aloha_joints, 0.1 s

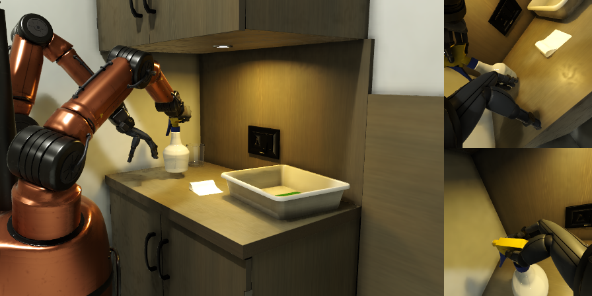R joints -36 59 -2 70 -17 -7 75, 604 296 236, 10 90 -42, 99 -11 0, 15, tips 13 21 104, 18 47 105, 4 49 104, -10 50 102. L joints 11 11 2 132 -107 11 87, 435 239 106, 0 0 -100, -100 0 0, 81, tips 13 10 103, 18 -89 104, 3 -89 105, -11 -90 102. Torso joints 133. Camera -165 -1016 381, 59 79 -17, 80 -60 -1
[0.186, 0.184, 0.030, 2.308, -1.862, 0.190, 1.523, 1.00, 0.013, 0.010, 0.103, 0.018, -0.089, 0.104, 0.003, -0.089, 0.105, -0.011, -0.090, 0.102, -0.632, 1.038, -0.034, 1.217, -0.302, -0.120, 1.314, 0.18, 0.013, 0.021, 0.104, 0.018, 0.047, 0.105, 0.004, 0.049, 0.104, -0.010, 0.050, 0.102, 0.133]

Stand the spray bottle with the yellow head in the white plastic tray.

[0.186, 0.184, 0.031, 2.309, -1.862, 0.191, 1.524, 1.00, 0.013, 0.010, 0.103, 0.018, -0.089, 0.104, 0.003, -0.089, 0.105, -0.011, -0.090, 0.102, -0.511, 0.948, 0.082, 1.279, -0.373, -0.084, 1.274, 0.01, 0.017, 0.058, 0.086, 0.016, 0.023, 0.092, 0.004, 0.039, 0.100, -0.010, 0.046, 0.100, 0.133]
